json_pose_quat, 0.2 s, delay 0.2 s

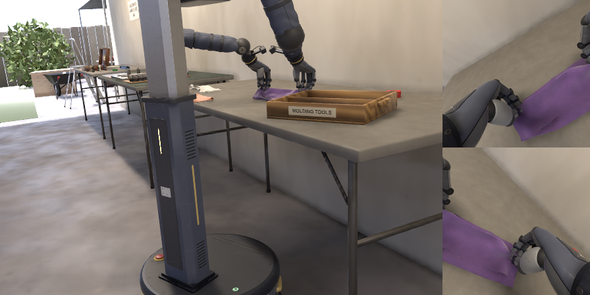R 548 -96 847, 0 7 -100, 100 -9 0, 0, tips 16 44 122, 21 58 125, 4 57 124, -12 54 122, -27 56 109. L 565 103 849, -1 -7 -100, -100 9 0, 0, tips 16 -43 122, 20 -57 125, 4 -54 124, -12 -52 122, -27 -53 109. Base. Camera -1033 -1038 1086, 72 65 -25, 65 -75 -8
{"right": {"position": [0.548, -0.096, 0.847], "rotation": [0.025, -0.739, -0.673, -0.024], "gripper": 0.000, "thumb": [0.016, 0.044, 0.122], "index": [0.021, 0.058, 0.125], "middle": [0.004, 0.057, 0.124], "ring": [-0.012, 0.054, 0.122], "little": [-0.027, 0.056, 0.109]}, "left": {"position": [0.565, 0.103, 0.849], "rotation": [0.028, 0.675, -0.737, 0.023], "gripper": 0.000, "thumb": [0.016, -0.043, 0.122], "index": [0.020, -0.057, 0.125], "middle": [0.004, -0.054, 0.124], "ring": [-0.012, -0.052, 0.122], "little": [-0.027, -0.053, 0.109]}, "base": [0.000, 0.000, 0.000]}

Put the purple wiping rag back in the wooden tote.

{"right": {"position": [0.540, -0.095, 0.902], "rotation": [0.002, -0.738, -0.673, -0.043], "thumb": [0.017, 0.054, 0.118], "index": [0.021, 0.050, 0.123], "middle": [0.005, 0.054, 0.123], "ring": [-0.012, 0.053, 0.122], "little": [-0.027, 0.055, 0.109]}, "left": {"position": [0.556, 0.102, 0.903], "rotation": [0.010, 0.674, -0.738, 0.041], "thumb": [0.017, -0.054, 0.118], "index": [0.020, -0.048, 0.122], "middle": [0.004, -0.051, 0.123], "little": [-0.027, -0.054, 0.109]}}
